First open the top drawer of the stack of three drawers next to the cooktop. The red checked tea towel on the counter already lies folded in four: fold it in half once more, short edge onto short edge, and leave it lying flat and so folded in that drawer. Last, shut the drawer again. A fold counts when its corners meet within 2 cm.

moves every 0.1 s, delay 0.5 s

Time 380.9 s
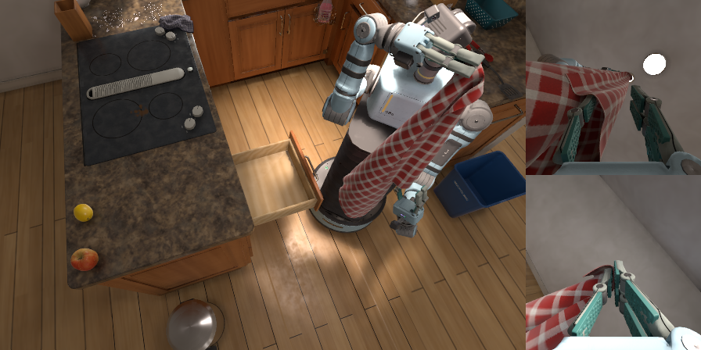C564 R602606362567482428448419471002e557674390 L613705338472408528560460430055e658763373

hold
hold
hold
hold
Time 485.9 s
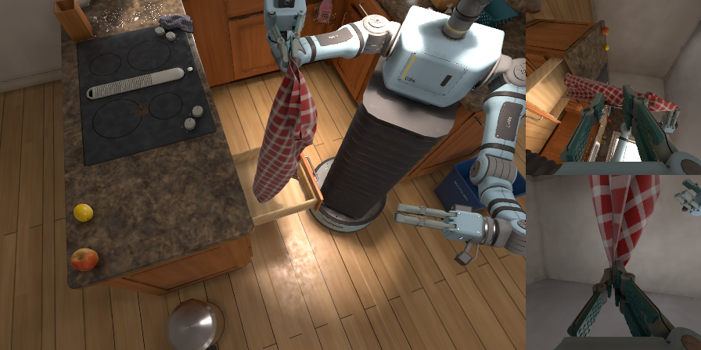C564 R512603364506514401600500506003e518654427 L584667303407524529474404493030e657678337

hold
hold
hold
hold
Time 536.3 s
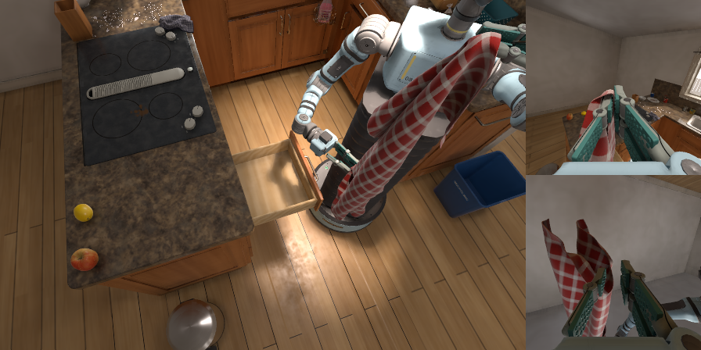C564 R572717364566500425575500566024e557724463 L580573338405500533532486594002e649625346

R504500496
hold
hold
hold
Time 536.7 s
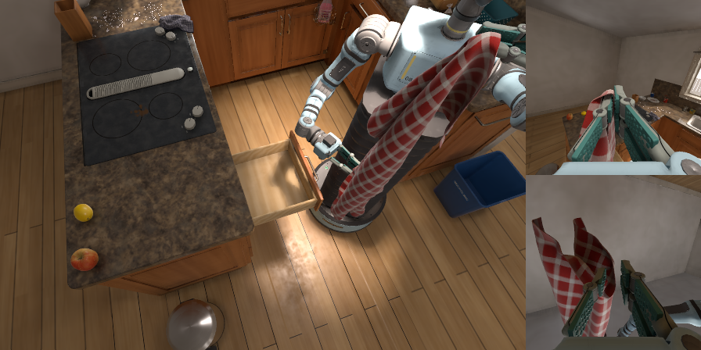C564 R575717361566500425575500566024e561726459 L580573338405500533532486594002e649625346

hold
hold
hold
hold
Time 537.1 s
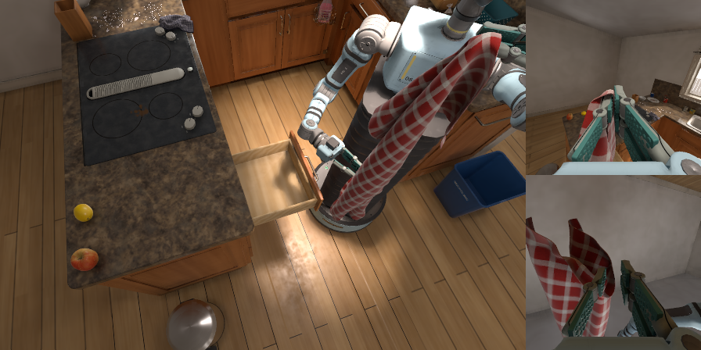C564 R577717359566500425575500566024e563727456 L580573338405500533532486594002e649625346

hold
hold
hold
hold
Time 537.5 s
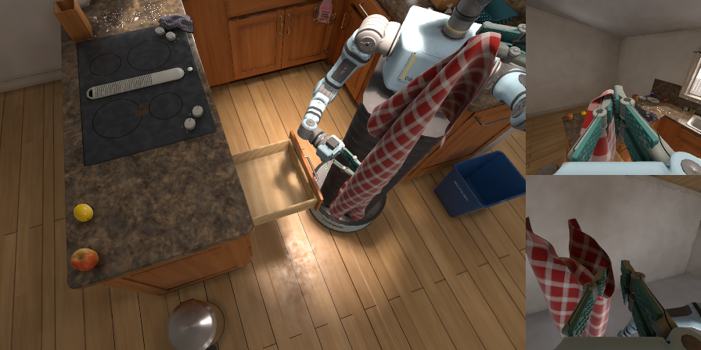C564 R577717359566500425575500566024e563727456 L580573338405500533532486594002e649625346

hold
hold
hold
hold
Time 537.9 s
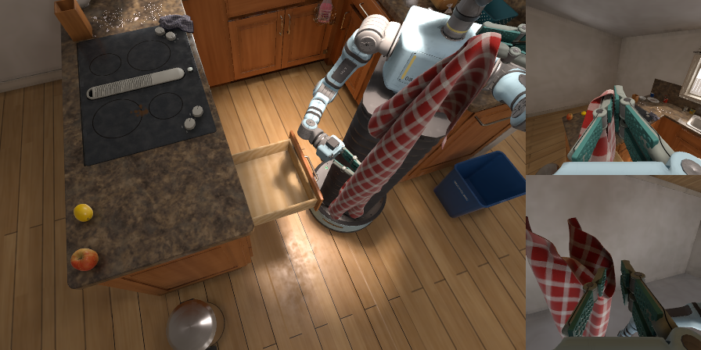C564 R577717359566500425575500566024e563727456 L580573338405500533532486594002e649625346

hold
hold
hold
hold
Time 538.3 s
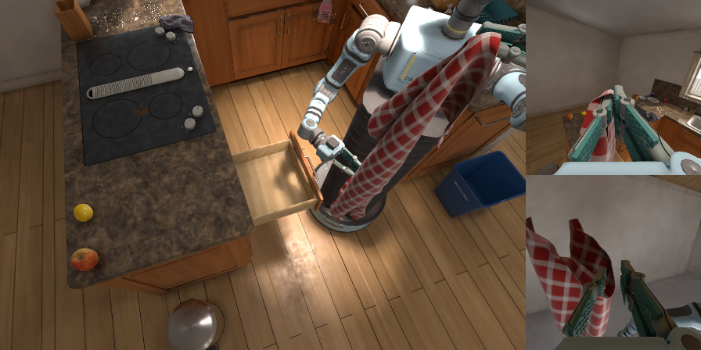C564 R577717359566500425575500566024e563727456 L580573338405500533532486594002e649625346

hold
hold
hold
hold
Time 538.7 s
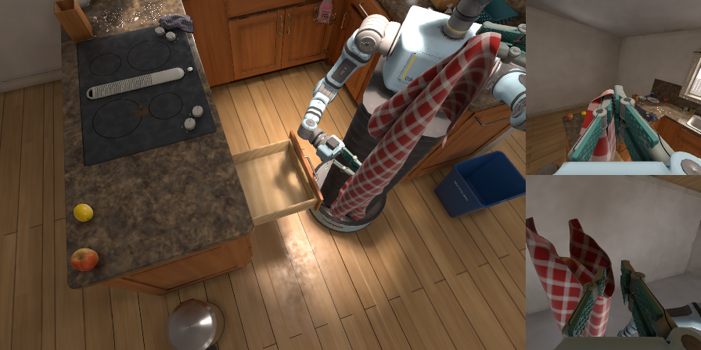C564 R577717359566500425575500566024e563727456 L580573338405500533532486594002e649625346

hold
hold
R498503502
R497505504
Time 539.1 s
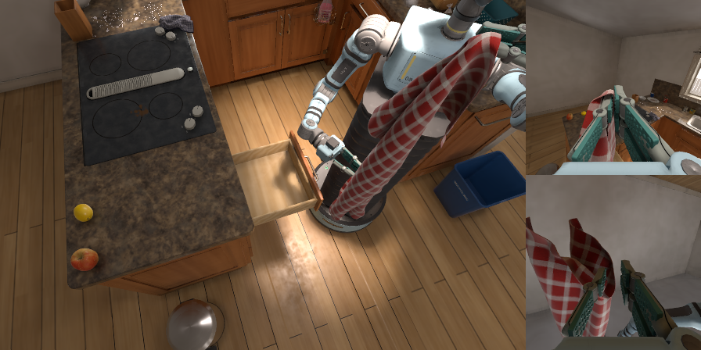C564 R577717359566500425575500566024e563727456 L580573338405500533532486594002e649625346

R497506504500501500500
R499505503500502500500
R502503500500503500500
R504502497500504500500
R505500496500504500500
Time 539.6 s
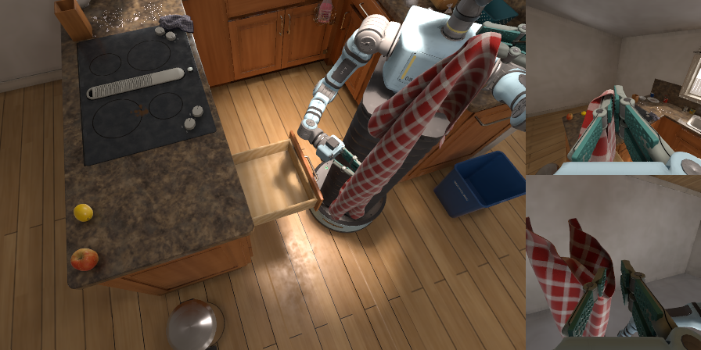C564 R577718359566500425575500566024e563727457 L580573338405500533532486594002e649625346

R505499496500503500500
R503500498500502500500
hold
hold
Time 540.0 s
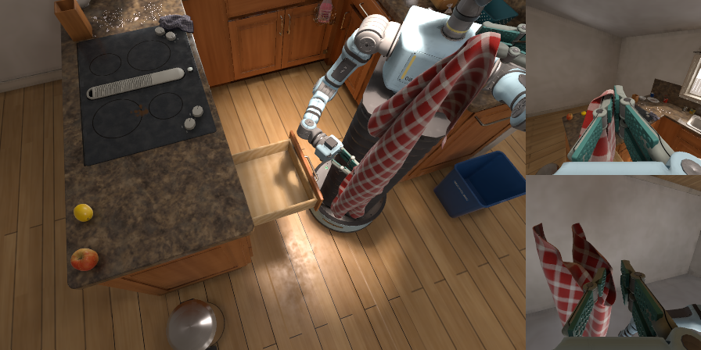C564 R576720360564500423577500564024e564727459 L580573338405500533532486594002e649625346

hold
hold
hold
hold
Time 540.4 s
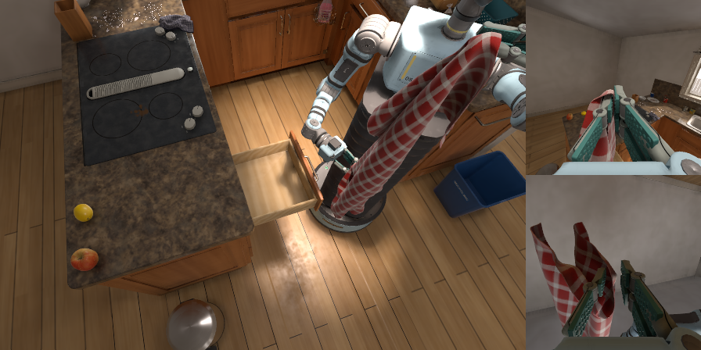C564 R578720358561500421579500561024e567728459 L580573338405500533532486594002e649625346

hold
hold
hold
hold
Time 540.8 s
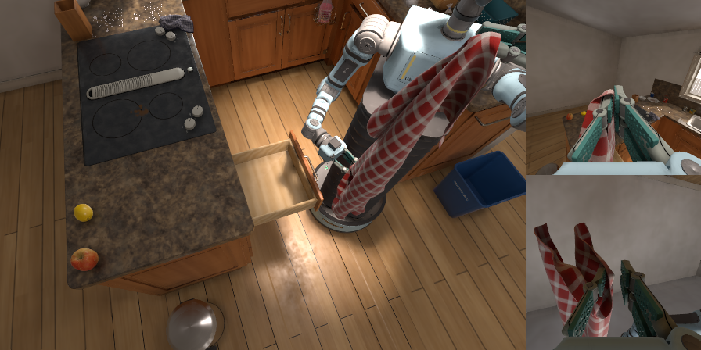C564 R578720358560500420580500560024e568728459 L580573338405500533532486594002e649625346

hold
hold
hold
hold
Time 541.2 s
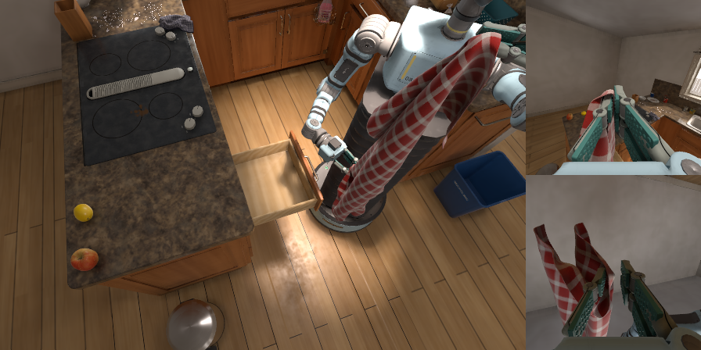C564 R578720358560500420580500560024e568728459 L580573338405500533532486594002e649625346

hold
hold
hold
hold
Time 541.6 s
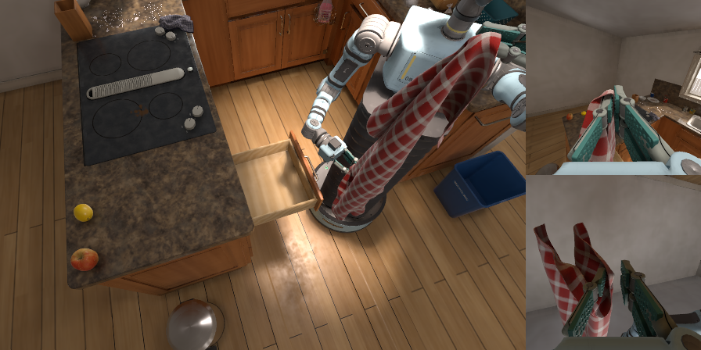C564 R578720358560500420580500560024e568728459 L580573338405500533532486594002e649625346

hold
hold
hold
hold
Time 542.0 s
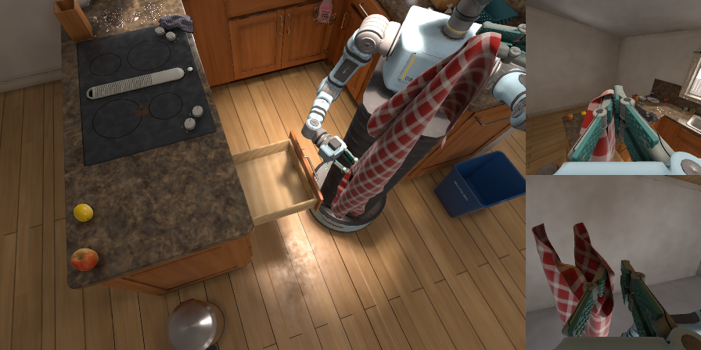C564 R578720358560500420580500560024e568728459 L580573338405500533532486594002e649625346

hold
hold
hold
hold
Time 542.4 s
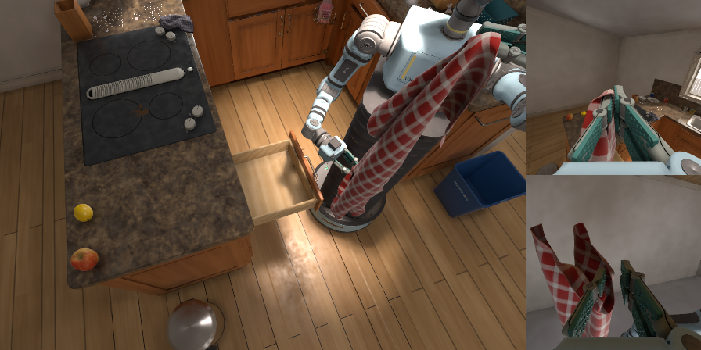C564 R578720358560500420580500560024e568728459 L580573338405500533532486594002e649625346

hold
R500500500500500500476
hold
hold
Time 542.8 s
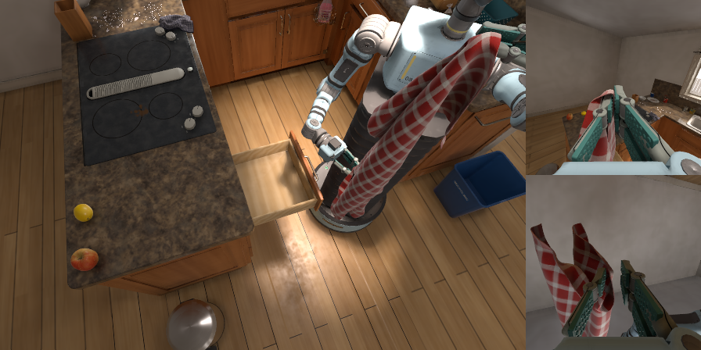C564 R578720358560500420580500560024e568728459 L580573338405500533532486594002e649625346

hold
hold
hold
hold
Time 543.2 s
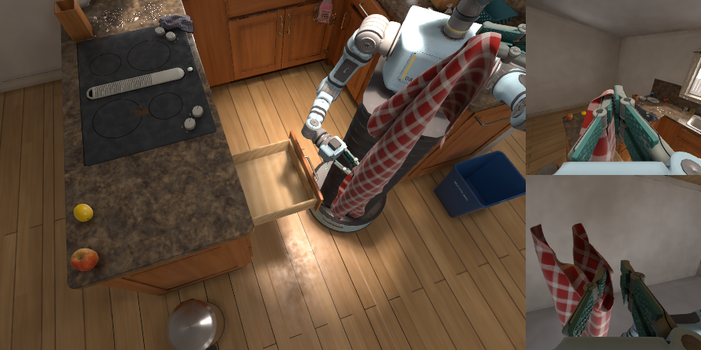C564 R578720358560500420580500560019e568728459 L580573338405500533532486594002e649625346

R499502502496500497500
R498505504493500495500
R497507506491500493500
R496508506490500493500
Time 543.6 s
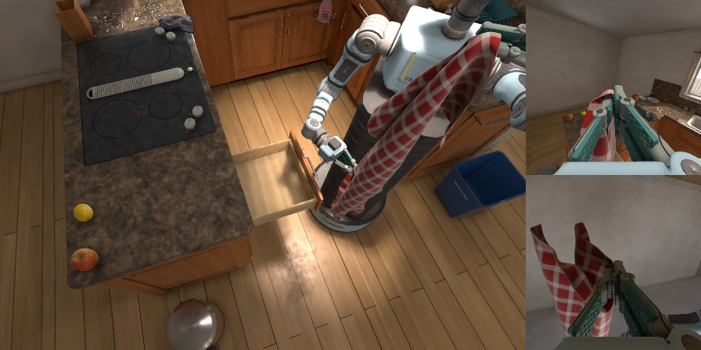C564 R578720358560500420580500560002e568728459 L580573338405500533532486594002e649625346

R496508506490500493500
R497508506490500492500
R499508504490500492500
R500508503488501491500
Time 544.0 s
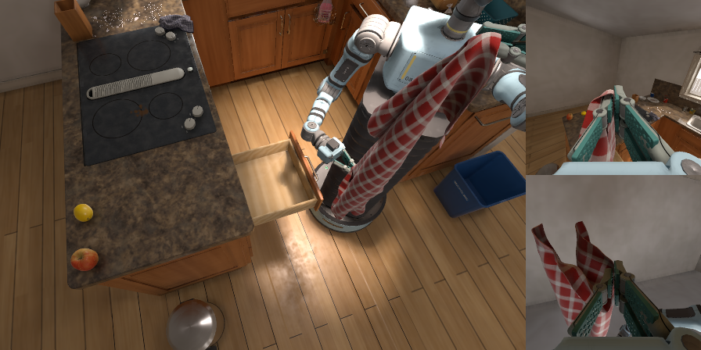C564 R578722359560492421580500561002e568729460 L580573338405500533532486594002e649625346

R502506501487502491500
R505505498487503491500
R507505496486503490500
R507506496486503490500
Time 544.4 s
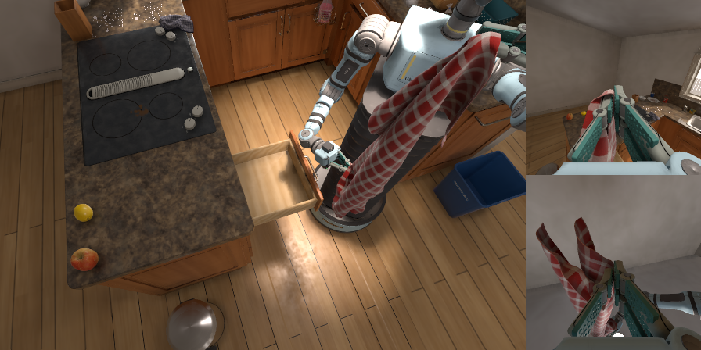C564 R576726362558470424580500561002e571729458 L580573338405500533532486594002e649625346

R506505496488502492500
R505503496491501494500
hold
R501500499499500500500
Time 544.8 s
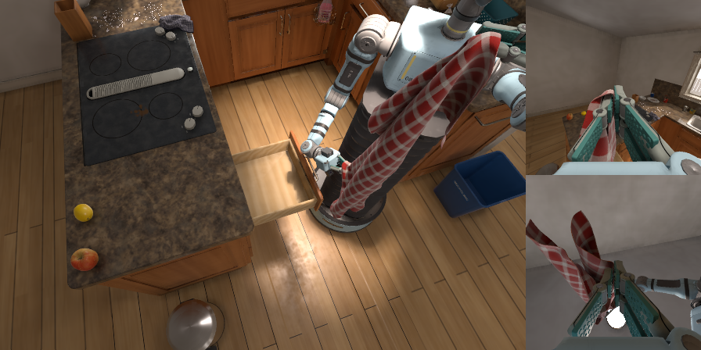C564 R577728362550450430582501558002e575730451 L580573338405500533532486594002e649625346

hold
hold
hold
hold
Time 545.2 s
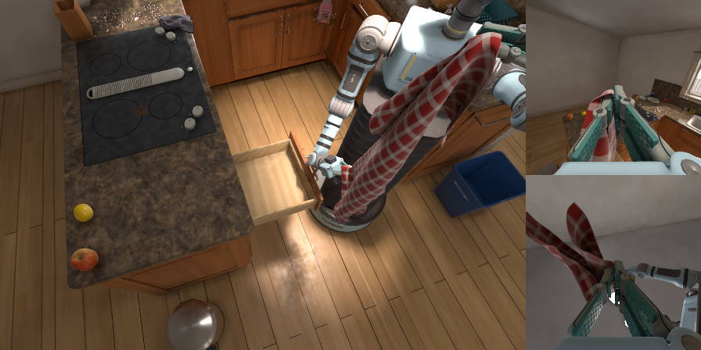C564 R579730361541433438584500555002e578729438 L580573338405500533532486594002e649625346

hold
hold
hold
hold
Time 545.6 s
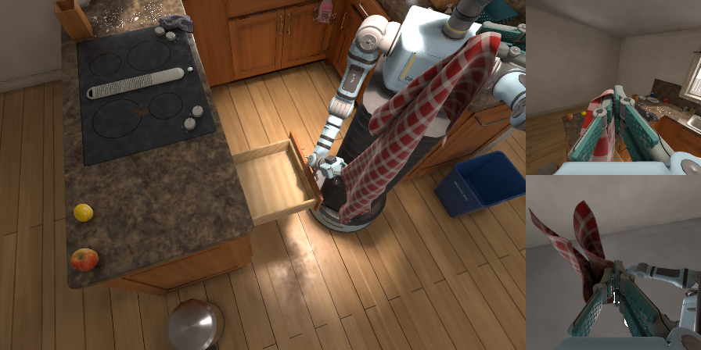C564 R579730361541433438584501555002e578729437 L580573338405500533532486594002e649625346

hold
hold
hold
hold
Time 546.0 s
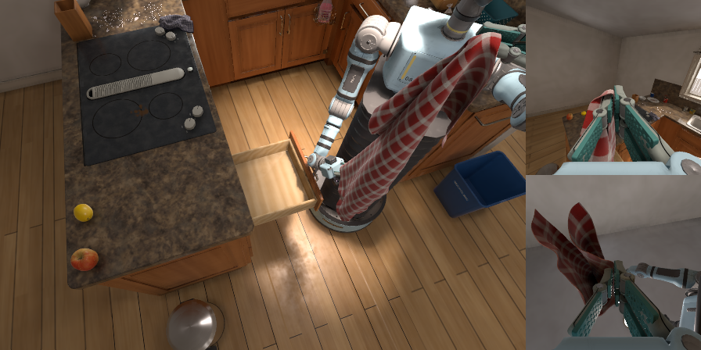C564 R579730360541433438584501555002e578729437 L580573338405500533532486594002e649625346

hold
hold
hold
hold
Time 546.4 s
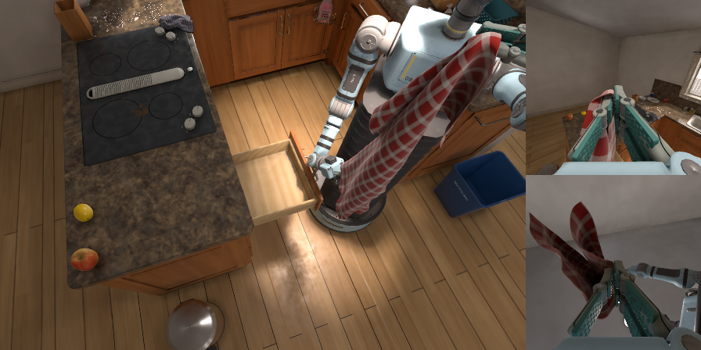C564 R579730361541433438584501555002e578729437 L580573338405500533532486594002e649625346

hold
hold
hold
hold
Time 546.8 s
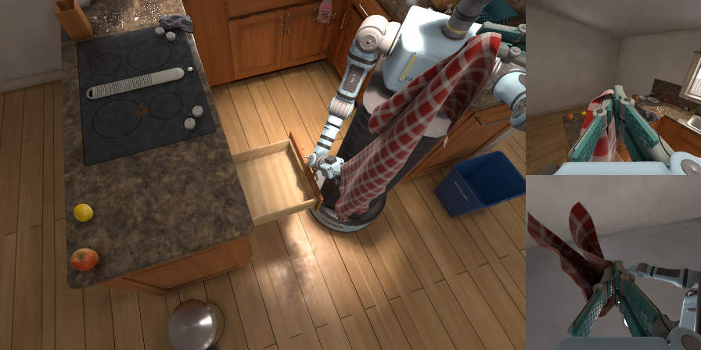C564 R579730360541433438584501555002e578729437 L580573338405500533532486594002e649625346

hold
hold
hold
hold
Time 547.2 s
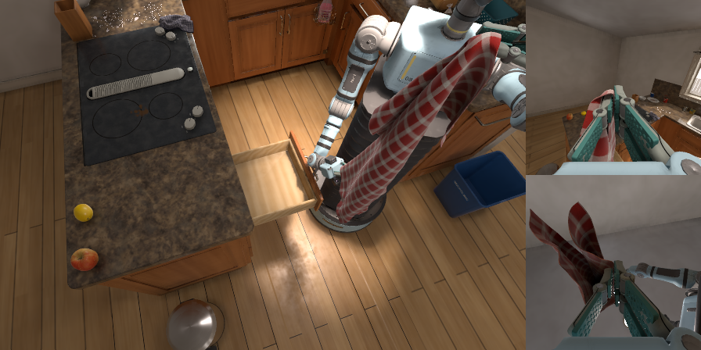C564 R579730360541433438584501555002e578729437 L580573338405500533532486594002e649625346

hold
hold
hold
hold
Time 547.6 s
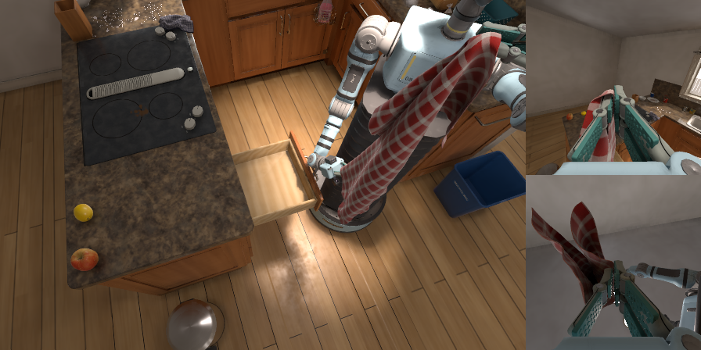C564 R579730360541433438584501555002e578729437 L580573338405500533532486594002e649625346

hold
hold
hold
hold
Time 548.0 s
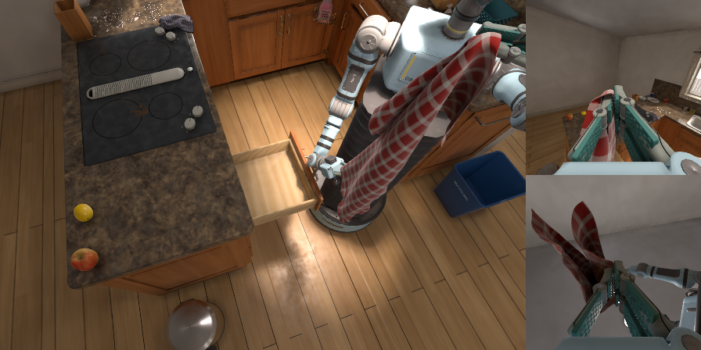C564 R579730360541433438584501555002e578729437 L580573338405500533532486594002e649625346

hold
hold
R499500497
R497501494
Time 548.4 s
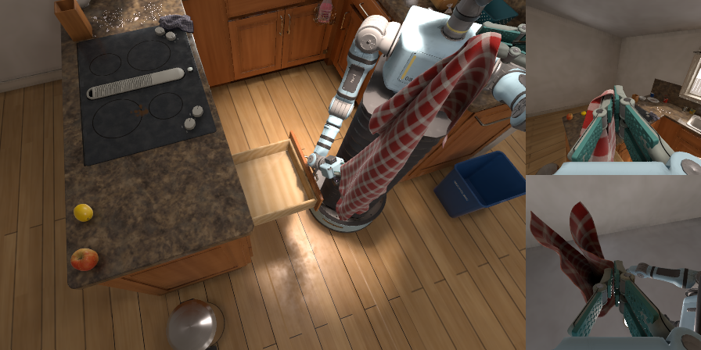C564 R579730360541433438584501555002e578729437 L580573338405500533532486594002e649625346

R496501492501500500500
R495501492502500501500
R495501492
R495500493501500501500
R496500493
R496501494502501501500
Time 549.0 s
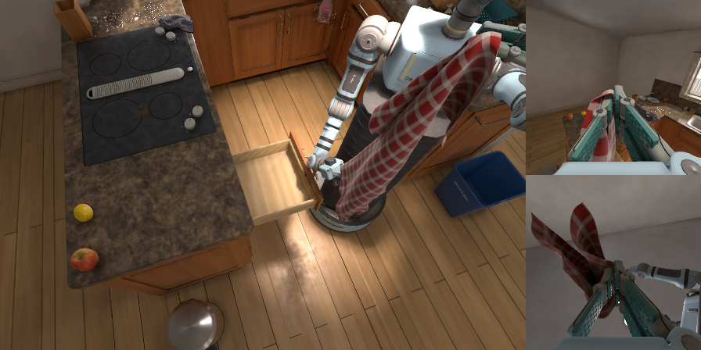C564 R579730359541433438583501555002e577729435 L580573338405500533532486594002e649625346

R498501496
hold
hold
hold
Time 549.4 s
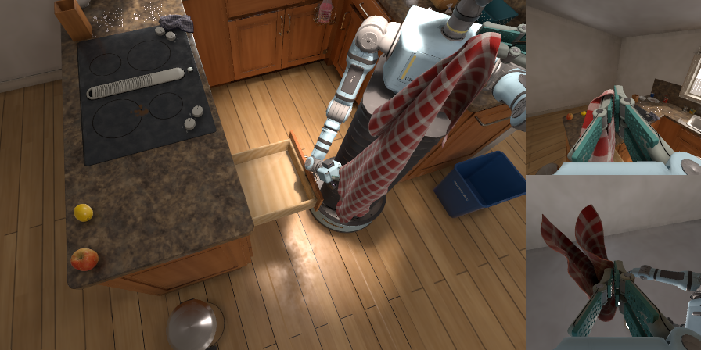C564 R576730356542435437583501555002e574727432 L580573338405500533532486594002e649625346

R500500500500500500518
hold
hold
hold
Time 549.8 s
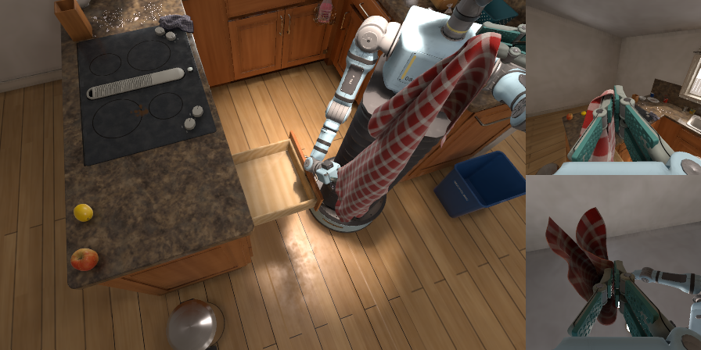C564 R576730354542436436584500555002e573727431 L580573338405500533532486594002e649625346

hold
hold
hold
R498504504501500500540
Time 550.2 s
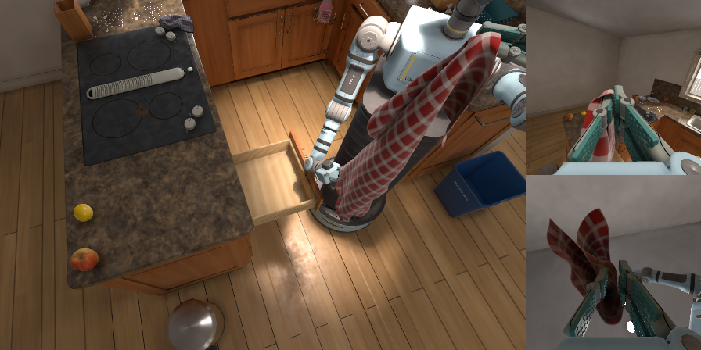C564 R576730354542436436584500555020e573727431 L580573338405500533532486594002e649625346

R496509507502500501540
R495512509502500502540
R494512509502500502535
R494511508502499502500
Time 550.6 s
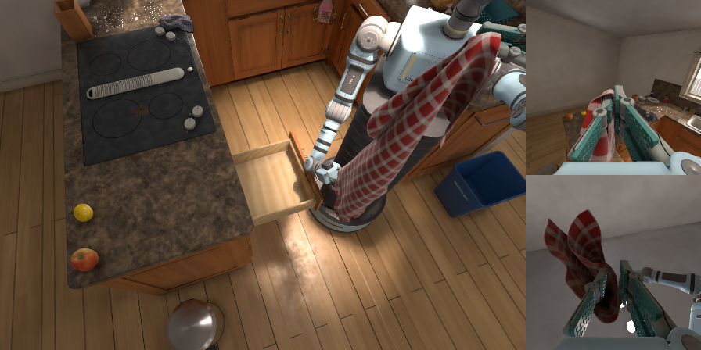C564 R576730354542436436584500555020e573727431 L580573338405500533532486594002e649625346

R494510508503499502500
R492507509505499503500
R490505511508499505500
R486503514511498508500
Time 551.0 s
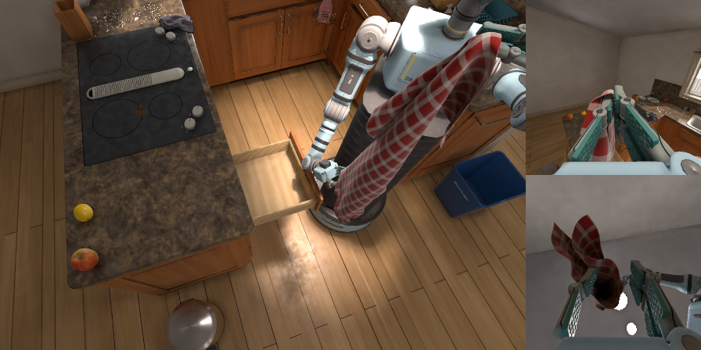C564 R574734357543438434584500554064e572727431 L580573338405500533532486594002e649625346

R483501517513497509500
R481500519514497510500
R482501518514498510500
R484501515512498508500
